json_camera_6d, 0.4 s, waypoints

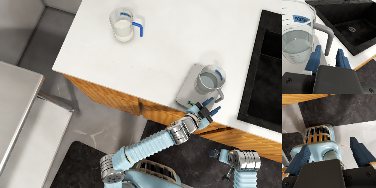R 365 282 975, 1 23 97, 95 30 -8, 94. L 309 45 932, 76 -45 48, 58 79 -19, 36. Camera 1950, -1 -23 -97
{"right": {"position": [0.365, 0.282, 0.975], "rotation": [0.313, -0.924, 0.219, 0.950, 0.302, -0.082], "gripper": 0.094}, "left": {"position": [0.309, 0.045, 0.932], "rotation": [0.292, -0.420, -0.859, 0.582, 0.791, -0.188], "gripper": 0.036}}

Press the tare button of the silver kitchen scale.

{"right": {"position": [0.365, 0.282, 0.975], "rotation": [0.313, -0.924, 0.218, 0.950, 0.302, -0.082], "gripper": 0.094}, "left": {"position": [0.284, 0.068, 0.962], "rotation": [0.497, -0.506, -0.705, 0.553, 0.811, -0.192], "gripper": 0.000}}
